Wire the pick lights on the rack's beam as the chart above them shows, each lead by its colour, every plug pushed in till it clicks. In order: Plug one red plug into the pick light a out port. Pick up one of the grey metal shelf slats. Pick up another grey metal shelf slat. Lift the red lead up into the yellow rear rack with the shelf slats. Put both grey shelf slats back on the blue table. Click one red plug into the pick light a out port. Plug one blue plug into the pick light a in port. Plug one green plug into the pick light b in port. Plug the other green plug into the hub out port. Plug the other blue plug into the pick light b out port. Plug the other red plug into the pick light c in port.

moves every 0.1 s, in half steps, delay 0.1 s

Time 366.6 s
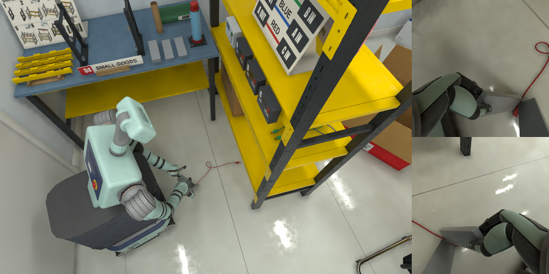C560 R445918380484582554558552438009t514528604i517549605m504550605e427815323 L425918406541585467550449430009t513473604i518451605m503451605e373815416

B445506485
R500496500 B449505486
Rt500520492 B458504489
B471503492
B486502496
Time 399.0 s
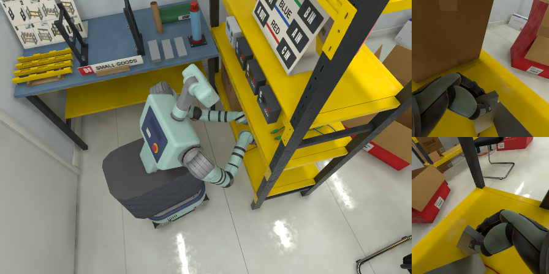C560 R575840444543557570558542430010t514528604i518550605m503551605e507810365 L569841469569560459483458411009t513472604i519451606m503450605e462804473

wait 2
R500494496 L498490501
R500490493 L497484499
R500488488t501519493 L496480500
R502486483 L493480504
R500486477 L487482510t503480492i498511495
R498488473 L480486517
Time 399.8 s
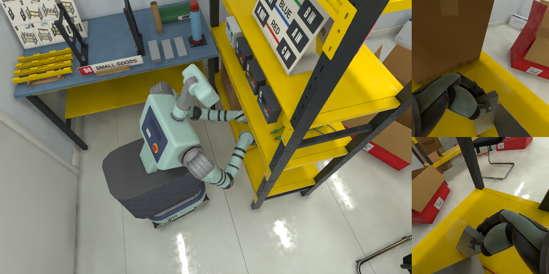C560 R575838441543557570557543430010t514528604i518550605m503551605e508810363 L568837470569560459483458411009t513472604i519451606m503450605e462804474

R492490470e500500472 L475488521
R489492469499500498500 L474490522
R486494471 L473490521
R484494472 L473490513
R484494477 L473492509
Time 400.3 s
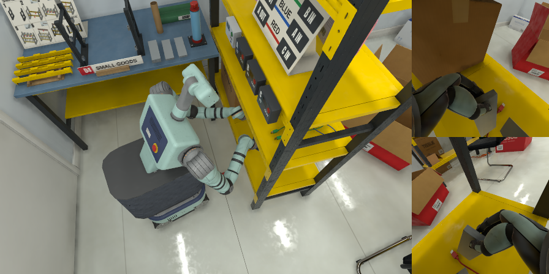C560 R573837433543557570558542430009t514529604i518550605m503551605e506811355 L562835475569560459483458411009t514472604i517450605m503450605e456806479

R484492481 L474490503
R483492482501500502500 L476490502
R482490485499500503500 L476488502
R480492486499500503500 L473490502
R479492487499500503500 L473492502
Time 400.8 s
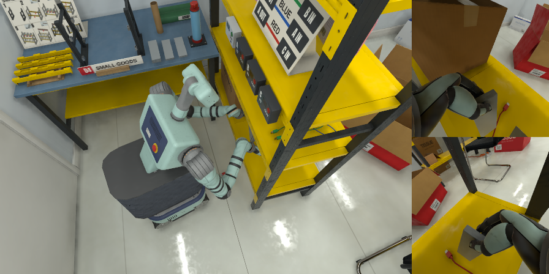C560 R569836428543557570557543430009t514529604i518550605m503551605e503812349 L555834477569560459483458411009t514472604i517450605m503450605e450808481

R478490485500500504500 L473490502
R478490485500500504500 L472490500t501481492
R476490486499500503500 L471490498
R473490486498500504500 L470492497
R473490486 L468492498
